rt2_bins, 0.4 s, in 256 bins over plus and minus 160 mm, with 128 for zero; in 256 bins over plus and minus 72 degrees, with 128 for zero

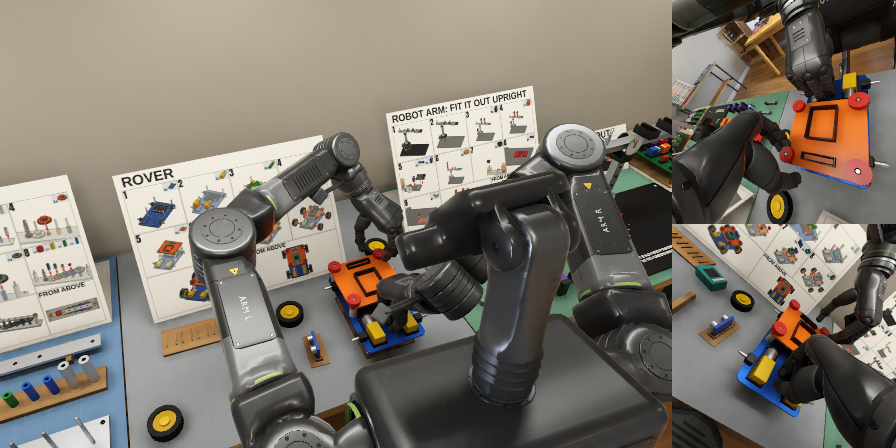R 331 -12 64, 1 1 -100, 99 15 1, 0, tips 15 37 124, 16 57 125, 6 44 74, -9 40 67, -21 39 60. L 482 -46 100, -2 -2 -100, 72 69 -3, 38, tips 15 -10 124, 20 -63 126, 5 -63 126, -11 -43 56, -22 -42 51. Base. Camera -156 249 758, 73 -23 -64, -30 -95 0

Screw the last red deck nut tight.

0 128 128 128 128 128 128 229 128 127 128 128 128 128 128 128 128 128 128 128 128 128 128 128 128 128 128 129 115 195 128 128 128 129 128 128 128 128 128 128 128 128 128 128 128 128 128 128
